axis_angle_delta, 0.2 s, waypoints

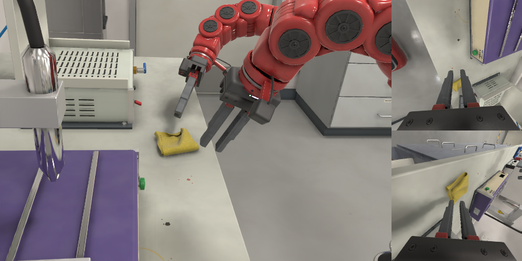R 708 -189 55, 40 69 -60, 3 65 76, 14. L 685 107 148, 32 -30 -90, 94 -5 35, 17. Camera 816 655 483, -15 -86 -49, -99 13 8

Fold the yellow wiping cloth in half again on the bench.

right position: -0.3 -0.9 3.3; rotation: -0.99 0.05 0.10 5.8; gripper: 5.3
left position: 0.0 0.0 0.0; rotation: -0.83 -0.41 0.39 0.1
